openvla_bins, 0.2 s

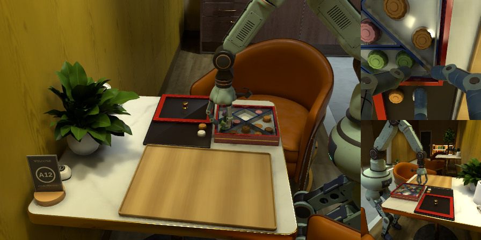R 156 6 1404, 3 87 50, -60 42 -69, 31, tips 0 -23 147, 21 12 147, -20 11 147. Base. Camera 1538, -2 -86 -50

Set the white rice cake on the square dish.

100 126 132 128 151 143 56 128 128 128 128 128 128 128 128 128 128 128 128
